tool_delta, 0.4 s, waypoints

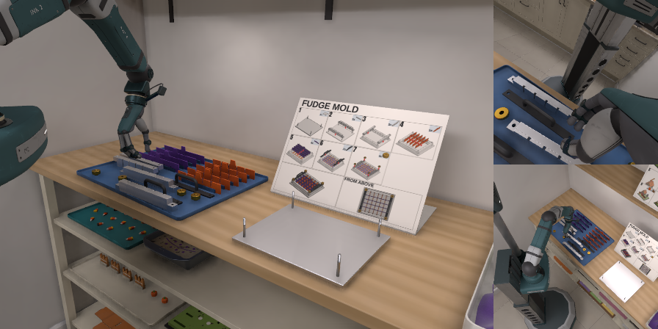R -314 344 1120, 33 94 5, -61 25 -75, 23, tips 15 30 123, 23 67 125, 6 68 125. Base. Camera 1309, 0 33 95, 100 0 0

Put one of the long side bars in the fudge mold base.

R486504515498497493504t500497501i501501500m500501500
